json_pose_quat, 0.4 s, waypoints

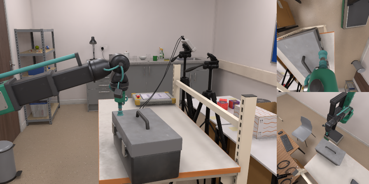R 99 -668 283, 0 0 -100, -10 99 0, 40. Camera -776 -599 594, 96 -15 -25, -16 -99 0
{"arm": {"position": [0.099, -0.668, 0.283], "rotation": [0.001, 0.052, -0.999, 0.001], "gripper": 0.040}}

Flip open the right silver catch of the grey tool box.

{"arm": {"position": [0.137, -0.645, 0.196], "rotation": [0.002, 0.045, -0.999, 0.001]}}
